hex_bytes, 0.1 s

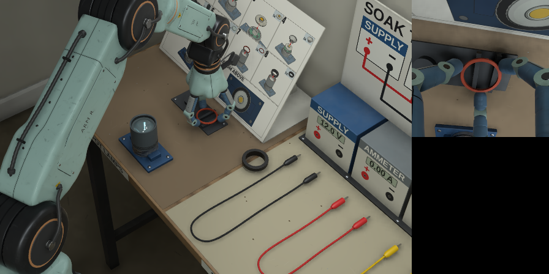R 6 1147 1133, 0 100 0, 27 0 -96, 50, tips 0 -33 146, 29 17 147, -28 16 146. Base. Camera 1169, 0 73 68, 100 0 0

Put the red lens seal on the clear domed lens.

8038047E5800800800C2C800800800800800800800800800800800800
